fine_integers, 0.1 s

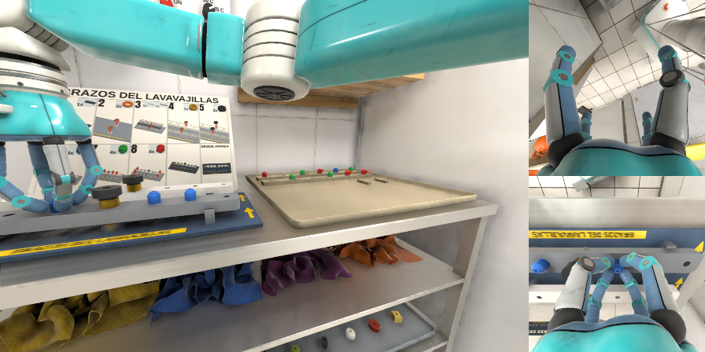R 486 46 59, 1 0 -100, 89 46 1, 15, tips 0 -14 123, 15 0 123, 0 15 124, -14 0 123. L 295 341 126, -1 0 -100, 0 -100 0, 126, tips 0 73 123, 73 0 123, 0 -73 123, -73 0 123. Base. Head -34 12. Camera 155 -52 136, 81 -55 -20, -56 -83 0
48604,4563,5929,16346,26786,80,1549,0,-1353,12340,1485,0,12291,0,1535,12380,-1411,0,12303,29538,34082,12632,31415,-2,-90,12610,0,7271,12312,7280,0,12308,0,-7279,12309,-7279,0,12308,0,0,0,-5987,2029

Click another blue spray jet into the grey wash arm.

48572,4601,6285,16343,26784,78,1542,0,-1313,12319,1416,0,12251,0,1478,12348,-1393,0,12282,29533,34072,12663,31415,-1,-81,12610,0,7274,12311,7282,0,12307,0,-7281,12308,-7281,0,12307,1,-1,-1,-5979,2031
